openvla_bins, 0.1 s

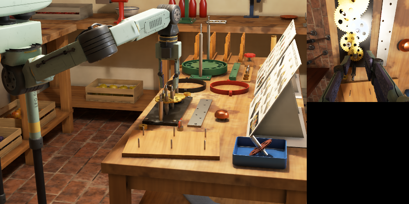R 55 -68 1831, 2 96 29, 97 5 -22, 35. Base. Camera 603, -1 -96 -29

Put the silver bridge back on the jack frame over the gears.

142 130 134 128 128 128 128 128 128 128
